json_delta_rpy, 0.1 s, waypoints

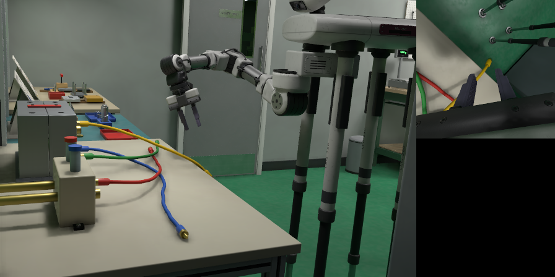R 579 -16 987, -36 10 -93, -91 18 37, 35. Base. Camera 698 1577 1281, -11 -97 -21, -99 10 6

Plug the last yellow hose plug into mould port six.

{"arm": {"position": {"x": -20.9, "y": -0.5, "z": -13.3}, "rotation": {"roll": 4.2, "pitch": 1.4, "yaw": -9.7}}, "base": {"forward": 0.2, "left": 0.4, "turn_left": 0.0}}
